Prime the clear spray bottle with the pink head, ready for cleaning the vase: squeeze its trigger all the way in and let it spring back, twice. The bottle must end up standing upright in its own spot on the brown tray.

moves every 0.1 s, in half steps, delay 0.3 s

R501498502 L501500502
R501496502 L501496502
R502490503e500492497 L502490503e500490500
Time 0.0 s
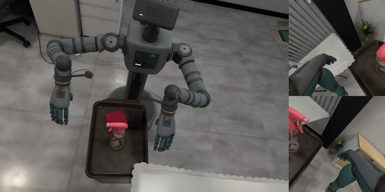C557 R451711355500600500496500400096t515488623i521606624m504606625r487607622l472604602e425695432 L550706331500600500504500600096t515512623i521394624m504394625r487393622l472396602e604694376

R502480503e502482499 L502480503e500482500
R502470503e500474497 L502470503e500472500
R502466503e501470494 L501464502e497466500
R501456502e501466492 L503456500e496460498
R501452502e504468488 L501454502e496460498
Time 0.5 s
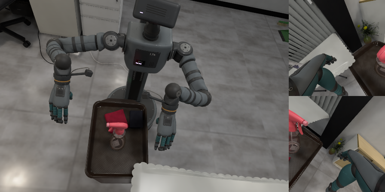C557 R451707355500600500496500400096t515488623i521606624m504606625r487607622l472604602e425693431 L550702331500600500504500600096t515512623i521394624m504394625r487393622l472396602e604691376

R501454502e503468490 L502456503e497460500
R502458503e501462494 L502458503e498458501
R502460503e500462497 L502460503e500460500
R502462503e502466496 L501462502e497464500
R501460502e502464496 L503460500e497462500
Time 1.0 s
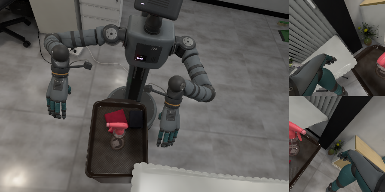C557 R451695355500600500496500400096t515488623i521606624m504606625r487607622l472604602e425683430 L550690331500600500505500600096t515512623i521394624m504394625r487393622l472396602e604680376

R503458500e500458497 L503458500e500460500
R502460503e500460497 L502460503e500460500
R502462503e500466497 L502464503e500464500
R502464503e502468496 L502464503e500466500
R501460502e502464496 L501460502e497462500
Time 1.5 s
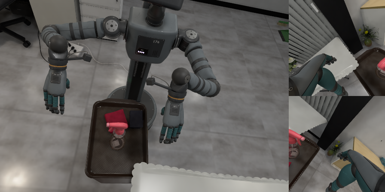C557 R451684355500600500496500400096t515488623i521606624m504606625r487607622l472604602e425671430 L550679331500600500505500600096t515512623i521394624m504394625r487393622l472396602e604669376

R501456502e502460496 L501456502e497458500
R502452503e501458494 L502454503e499454498
R502460503e501466494 L504462502e500462500
R502466503e502470496 L504466502e500468500
R501462502e502464496 L501460502e497462500
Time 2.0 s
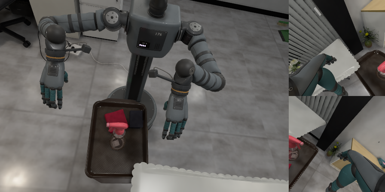C557 R451673355500600500496500400096t515488623i521606624m504606625r487607622l472604602e425660430 L550668331500600500505500600096t515512623i521394624m504394625r487393622l472396602e604658376

R501456502e502458496 L502456503e497456500
R502456503e500458497 L502456503e500458500
R502458503e500462497 L502460503e500460500
R502460503e501464494 L502460503e497460500
R502462503e501468494 L502462503e497464500
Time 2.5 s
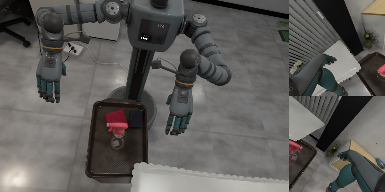C557 R451662355500600500496500400096t515488623i521606624m504606625r487607622l472604602e425649430 L550657331500600500504500600096t515512623i521394624m504394625r487393622l472396602e604646376

R502466503e502470496 L501466502e497468500
R502468503e500464500 L501468502e498466501
R502474503e500462503 L502474503e501470502
R502482503e500476500 L504482502e501480502
R502492503
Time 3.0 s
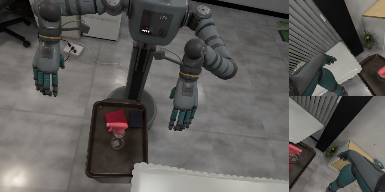C557 R451651355500600500496500400096t515488623i521606624m504606625r487607622l472604602e425638431 L550646331500600500505500600096t515512623i521394624m504394625r487393622l472396602e604636376

hold
hold
L502496503
hold
hold
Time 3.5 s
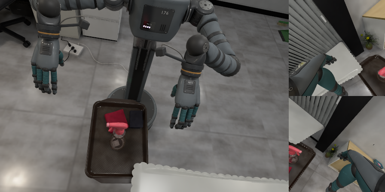C557 R451648355500600500496500400096t515488623i521606624m504606625r487607622l472604602e425632432 L550644331500600500504500600096t515512623i521394624m504394625r487393622l472396602e604631376

Ri499500500m500496500
Ri497500500m500476497r500484501l500495502
Ri496500500m501449480r500456492l502471507
Ri495500500m502444456r502437465l506442492
Rm502464456r503451448l507441464
Rm501486472r503477456l505465455
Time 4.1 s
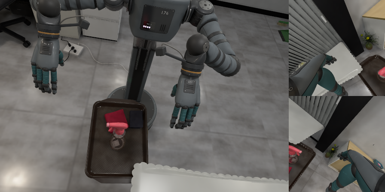C557 R451648355500600500496500400096t515488623i520606624m504599625r487604622l472603603e425632432 L550643331500600500504500600096t515512623i521394624m504394625r487393622l472396602e604631376

Rl501491468
Rm500499495r500500495l500500488
Rr500500496l501500494
Rt500502501i500498501
R514510500499504498500t500501500i500499500r500500498l500501497
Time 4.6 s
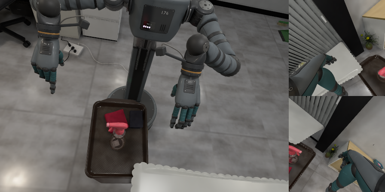C557 R451648355500600500496500400072t515488623i515605624m506543579r490540570l478539566e425632432 L550643331500600500504500600096t515512623i521394624m504394625r487393622l472396602e604631376

R533530494495510496500t500502501i500498501r500500499
R553548492491516491500t500501500i500499500
R564558494488522486500t500502501i500501500
R569562498485526486500t500501500
R568560503485528486500t500502501i500499501
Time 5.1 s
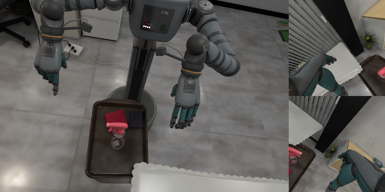C557 R454651354502600499492499400069t515489623i515602625m506544575r490540567l479539560e425634431 L550643331500600500504500600096t515512623i521394624m504394625r487393622l472396602e604631376

R566558507485530486500t499500500i500499500
R562556508485530486500t500501500
R559554510484528484500
R557552511484528484500i500503499
R554548514485528486500i500503499
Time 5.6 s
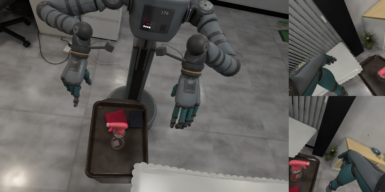C557 R473668353512598484467489406066t515491624i515601625m506544575r490540566l479539560e428644429 L550643331500600500504500600096t515512623i521394624m504394625r487393622l472396602e604631376

R549546514485528486500t500501500
R545544512485530486500
R542542512485530486500i500502499
R540538511485528486500e550552501
R537536511485528486500t500501501i500504499
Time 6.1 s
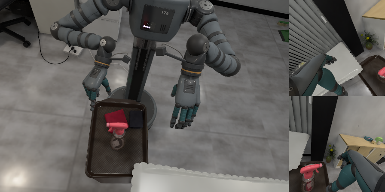C557 R488683355520592466441483421064t515492624i515598626m506544575r490540566l479539560e439663426 L550643331500600500504500600096t515512623i521394624m504394625r487393622l472396602e604631376

R532534511485528486500i500503499
R530530511485528486500t500502501i500504499
R526526509484528484500
R523524505486528483500t500510502i500492502m500500498r500501498l500500498
R518520505487526485500t500500499i500498500m500500499r499500500l501500500
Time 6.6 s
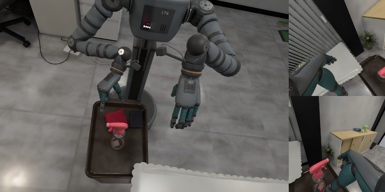C557 R499693357520583448419484443064t515493624i515599626m506544575r490540566l479539560e453679428 L550643331500600500504500600096t515512623i521394624m504394625r487393622l472396602e604631376

R513514505488524489500t500507501i500492501r500500499l500500499e547524518
R510510503489520491500t500521502i500479502m500500498r500500498l500500498e545522522
R506506501493514493500t500497499i500506498m500500501r500500501l500500501e534516517
R503504500497508495500t500503500i500504499m501500500r500500501l501500500
R502504499498504497500t500513499i500494500m500500498r500501499l500500499e517506510
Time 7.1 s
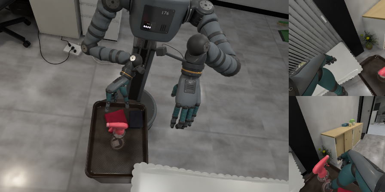C557 R504699358515572432406490468056t515498625i515594627m506544574r490540566l479539559e467687432 L550643331500600500504500600096t515512623i521394624m504394625r487393622l472396602e604631376

Rt502534497i502471498r500500497l501500497e513504508
Rt500489498i500515497m500500501r500500501l500500501
Rt500493499i499511498m500500503r500500502l500500502
Rt499486499i499516497r500500502l500500502
Rt499495498i499504497r500500501l500500501
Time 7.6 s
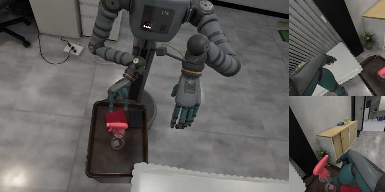C557 R505700357513569428403493476024t516519626i516573629m506544571r490541564l479539557e473690436 L550643331500600500504500600096t515512623i521394624m504394625r487393622l472396602e604631376

Rt500490499i500510498
Rt500485499i500515499
R500500503t500489500
hold
hold
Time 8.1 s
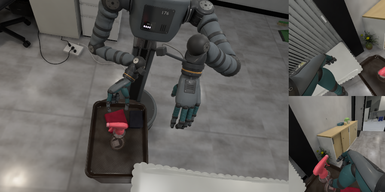C557 R505700357513569428403493476044t515507625i515588626m506544574r490540566l479539559e473690436 L550643331500600500504500600096t515512623i521394624m504394625r487393622l472396602e604631376

hold
R500502500499502498500
R502516482495510496500
R504532460491518491500
R505542448490520490500
R505544445490520490500
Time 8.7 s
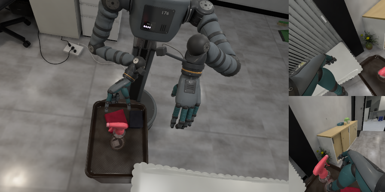C557 R505701357512568428403494477061t515495625i515598625m506544574r490540566l479539560e475690436 L550643331500600500504500600096t515512623i521394624m504394625r487393622l472396602e604631376

R505536455493512493500
R504526468498504497500
R501516480
R499508488
R499504496
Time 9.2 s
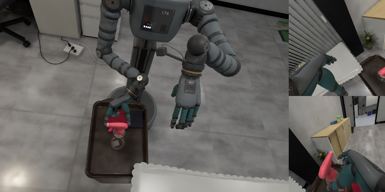C557 R506711343506561421400500492061t515496625i515598625m506544574r490540566l479539560e483691431 L551643330500600500504500600096t515512623i521394624m504394625r487393622l472396602e604631376

hold
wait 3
Rt500504500i500494500
hold
Rt500504500i500495500
Rt500504500i500495500
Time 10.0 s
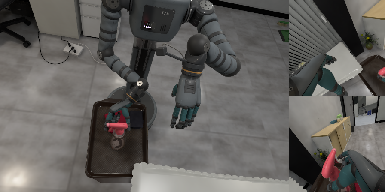C557 R507714340506562421400500493061t515496625i515598625m506544574r490540566l479539560e485690428 L551643331500600500504500600096t515512623i521394624m504394625r487393622l472396602e604631376

Rt500504500i500495500
Rt500504500i500495500
Rt500504500i500495500
Rt500504500i500495500
Rt500504500i500495500
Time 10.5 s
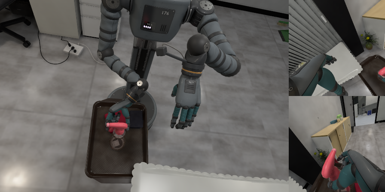C557 R507714340506562421400500493049t515502625i515588625m506544574r490540566l479539560e485690428 L551643331500600500504500600096t515512623i521394624m504394625r487393622l472396602e604631376

Rt500504500i500501500
hold
Rt500503500
Rt500503500
Rt500503500
